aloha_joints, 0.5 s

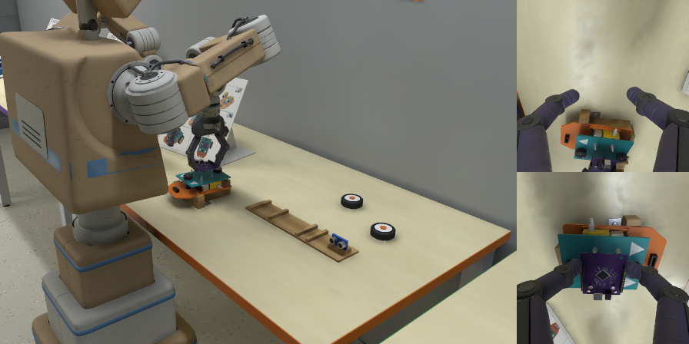R joints 110 -9 -105 94 -66 14 19, 323 20 105, 0 9 -100, -100 7 1, 46, tips 0 -31 145, 0 32 146. L joints 122 41 -124 135 -57 5 10, 299 237 105, 2 -14 -99, 98 18 0, 54, tips 0 36 146, 0 -35 146. Torso joints 424. Base. Camera -373 -1062 613, 58 72 -38, 78 -63 1
[2.136, 0.723, -2.166, 2.360, -1.002, 0.089, 0.167, 0.43, 0.000, 0.036, 0.146, 0.000, -0.035, 0.146, 1.913, -0.159, -1.830, 1.639, -1.152, 0.247, 0.330, 0.37, 0.000, -0.031, 0.145, 0.000, 0.032, 0.146, 0.424, 0.000, 0.000, 0.000]

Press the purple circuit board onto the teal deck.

[2.136, 0.723, -2.166, 2.360, -1.002, 0.089, 0.167, 0.43, 0.000, 0.035, 0.146, 0.000, -0.035, 0.146, 1.892, -0.174, -1.837, 1.628, -1.139, 0.223, 0.340, 0.25, 0.000, 0.002, 0.133, 0.000, -0.016, 0.123, 0.424, 0.000, 0.000, 0.000]
